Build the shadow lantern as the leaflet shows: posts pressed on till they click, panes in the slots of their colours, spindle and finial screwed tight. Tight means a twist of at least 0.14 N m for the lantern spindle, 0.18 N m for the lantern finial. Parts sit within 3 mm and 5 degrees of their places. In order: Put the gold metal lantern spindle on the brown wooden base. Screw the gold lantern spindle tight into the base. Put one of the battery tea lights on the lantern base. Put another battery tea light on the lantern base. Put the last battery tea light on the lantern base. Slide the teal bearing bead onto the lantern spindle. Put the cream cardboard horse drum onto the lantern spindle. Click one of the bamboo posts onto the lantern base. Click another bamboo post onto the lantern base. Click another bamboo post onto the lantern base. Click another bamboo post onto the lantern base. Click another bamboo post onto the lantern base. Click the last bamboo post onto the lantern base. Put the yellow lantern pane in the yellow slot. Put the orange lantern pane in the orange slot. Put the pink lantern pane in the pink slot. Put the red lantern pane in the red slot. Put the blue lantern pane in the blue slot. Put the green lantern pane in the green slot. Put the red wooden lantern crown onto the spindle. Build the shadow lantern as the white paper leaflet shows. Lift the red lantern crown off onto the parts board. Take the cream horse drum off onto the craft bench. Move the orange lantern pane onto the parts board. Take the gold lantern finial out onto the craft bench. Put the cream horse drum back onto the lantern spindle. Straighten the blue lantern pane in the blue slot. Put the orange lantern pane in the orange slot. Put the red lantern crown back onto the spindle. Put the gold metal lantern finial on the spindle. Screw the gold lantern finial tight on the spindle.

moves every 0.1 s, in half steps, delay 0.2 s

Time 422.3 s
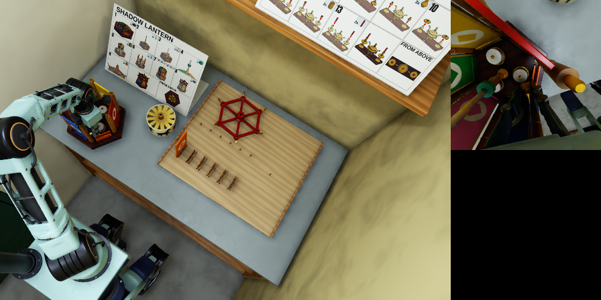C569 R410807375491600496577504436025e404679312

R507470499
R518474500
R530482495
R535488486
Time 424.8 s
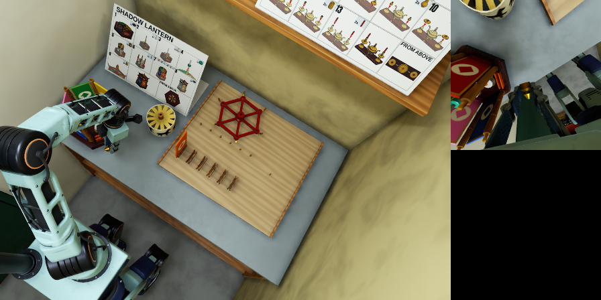C569 R435795354470595487550503413025e423672309

R539502493490556538500
R537504494494554536500
R537504494497550534500
R534508494500546531500e564530516
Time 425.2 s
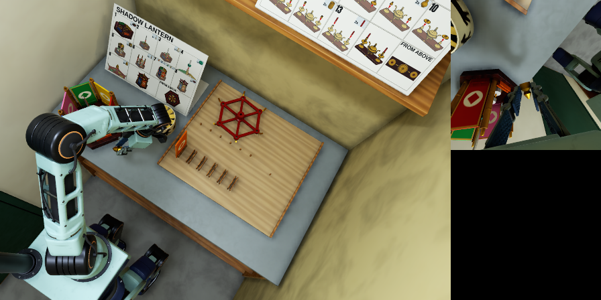C569 R444796353441581497507502400025e439678316

R530512495503542529500
R527514498505538525500
R526516496508534522500
R523522496507528518500
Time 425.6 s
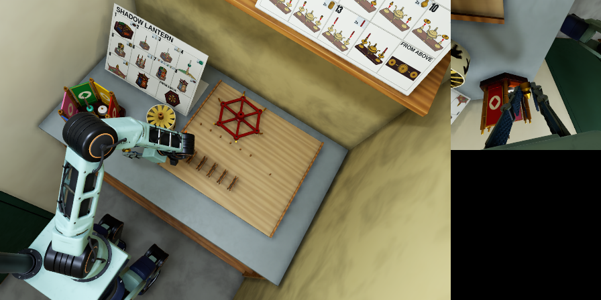C569 R451798352427565521473501404025e453684318

R519526497506524516500
R514528498505520512500
R511532498505516509500
R509534498502510506500
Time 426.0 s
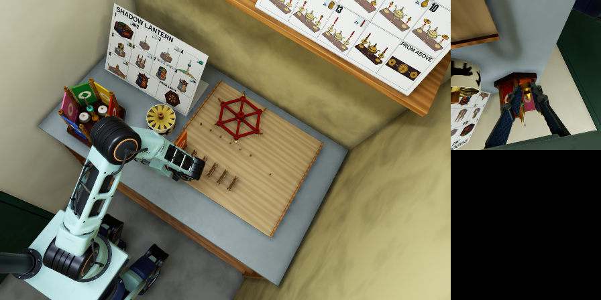C569 R456803351425552540453500412025e464692320

R506538500503506503500
R503540500e514536517
R500542500500502500500e511538519
R499540498
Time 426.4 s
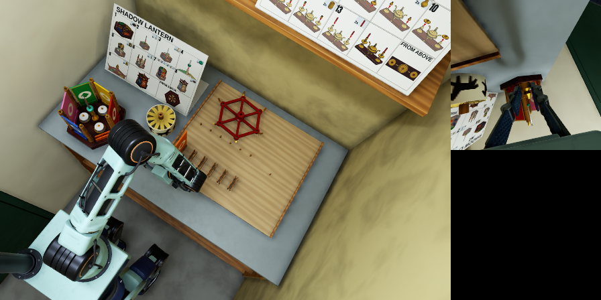C569 R457811351426548546447500415025e470700322

R500534500
R500520500
hold
hold
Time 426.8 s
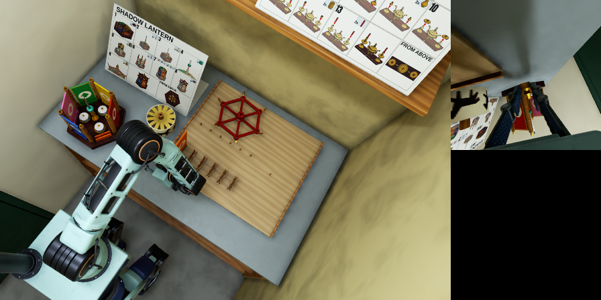C569 R457819351426548546447500415025e472706325

hold
hold
R500504500
R500508500
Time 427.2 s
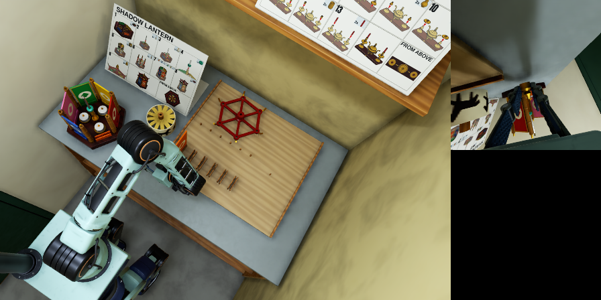C569 R457819351426548546447500415025e472706325

R502510499
R502508499
R500506500
R500506500
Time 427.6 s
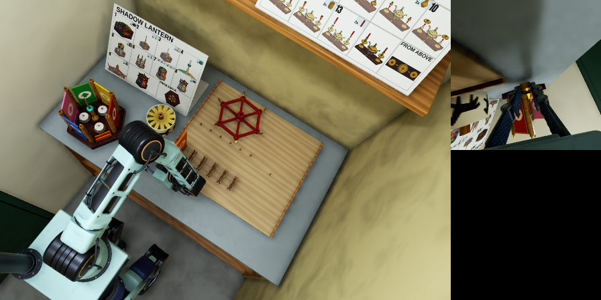C569 R457821351426548546447500415025e473707325

R500506500
R500504500
R500504500
R500504500
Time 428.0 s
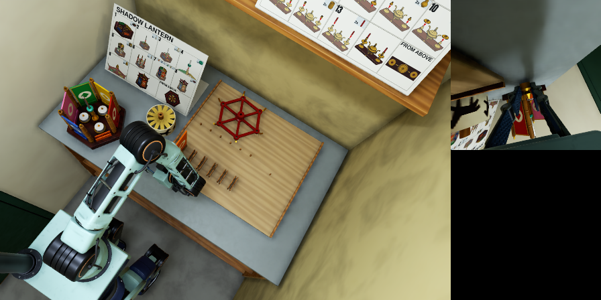C569 R457822351426548546447500415025e473708325

R500504500
R500500500
hold
hold
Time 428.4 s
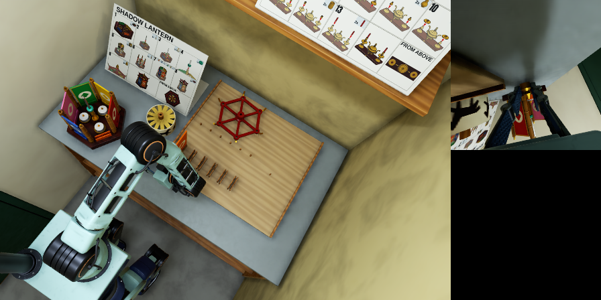C569 R457822351426548547447500415025e474709325

hold
hold
hold
R500500500500500500517
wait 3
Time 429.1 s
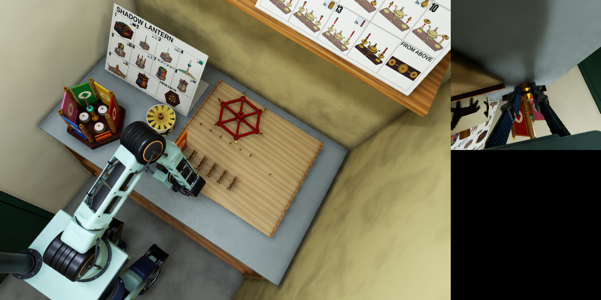C569 R457822351426548546447500415028e474709325

hold
hold
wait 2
R500464500
R500428503
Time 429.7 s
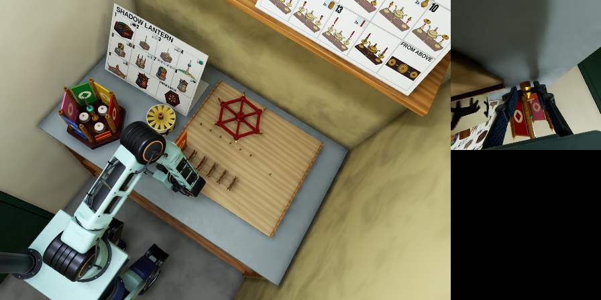C569 R457822351426548546447500415042e474709325

R501404504497500497500
R505394512495500494503e442406463
R507408523491498487500e430414465
R512432535486498480496e430430468
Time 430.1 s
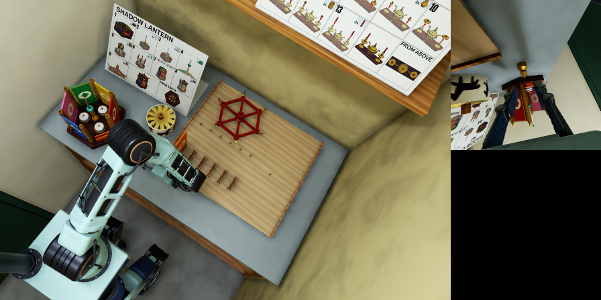C569 R458803352428552546446500416044e465691318

R519458550482498473500e428448477
R522480560479500466500
R525498566475500461500
R529504570474500457500
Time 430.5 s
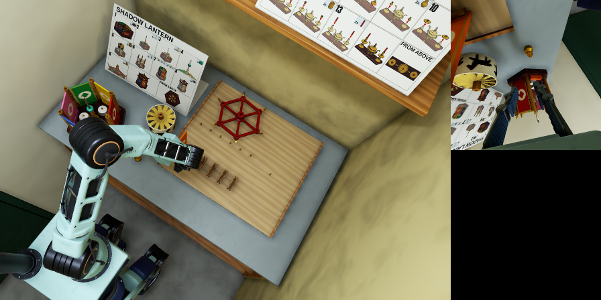C569 R462792362440571537447500415040e449678313

R530508575471500454500
R530510575471500454500
R530510575472500452500e427544550
R528508573474500454500e428558557
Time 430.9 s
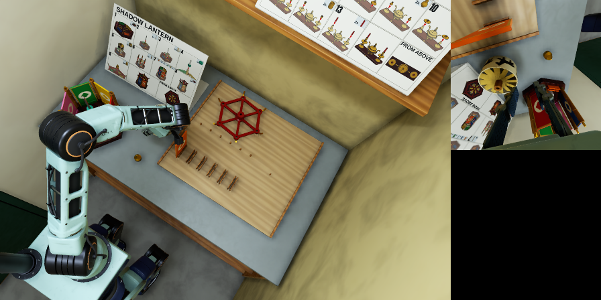C569 R468793378468593519447499415040e434680319

R523506564476500460500
R520508548481500469500
R512506526489500481500
R503502510
